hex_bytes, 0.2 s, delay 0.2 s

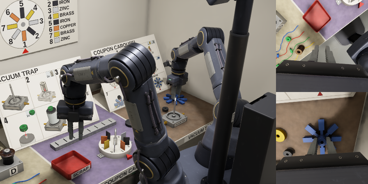R 233 905 1775, 0 100 0, 71 0 70, 25. L -171 728 1109, 0 100 0, 100 0 -1, 20. Base. Camera 930, 2 45 89, 100 -5 0

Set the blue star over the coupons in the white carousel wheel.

8037D55AB800800800FFF800800800800800800D1F800800800
